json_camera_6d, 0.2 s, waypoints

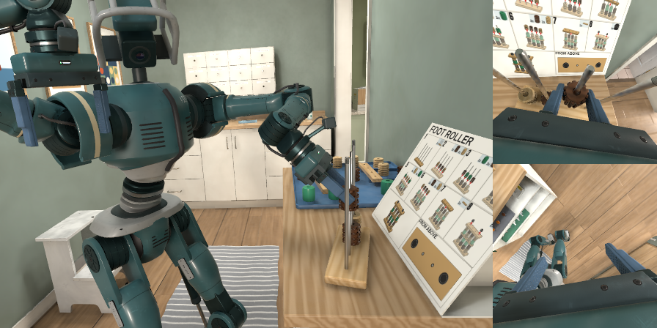R -287 -53 539, 7 97 25, -58 24 -78, 110. L 216 64 697, 73 68 -11, -37 25 -90, 41. Base. Camera 408, -7 -97 -25
{"right": {"position": [-0.287, -0.053, 0.539], "rotation": [0.813, 0.089, -0.575, -0.578, 0.239, -0.780], "gripper": 0.110}, "left": {"position": [0.216, 0.064, 0.697], "rotation": [0.580, -0.691, -0.432, -0.365, 0.253, -0.896], "gripper": 0.041}, "base": [0.000, 0.000, 0.000]}

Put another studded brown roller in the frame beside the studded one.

{"right": {"position": [-0.287, -0.053, 0.539], "rotation": [0.813, 0.089, -0.575, -0.578, 0.239, -0.780], "gripper": 0.110}, "left": {"position": [0.216, 0.090, 0.705], "rotation": [0.582, -0.688, -0.433, -0.365, 0.254, -0.896], "gripper": 0.031}, "base": [0.000, 0.000, 0.000]}
